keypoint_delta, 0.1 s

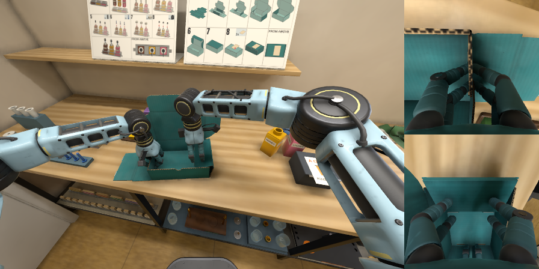R -20 418 350, 8 100 0, 6 0 -100, 62, tips 19 -40 131, 19 38 131, -19 38 131, -19 -38 131. L -203 482 339, 0 100 1, -100 0 -6, 0, tips 19 5 129, 19 -7 129, -19 -3 130, -19 8 130. Base. Head 0 43. Camera 499, 0 68 73, 100 0 0

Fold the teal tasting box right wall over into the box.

R500504502497501484495501514t500500500i500496500m500500500r500500500 L500514501499501499499501499t500471479i500541464m500539464r500459465 B500500500
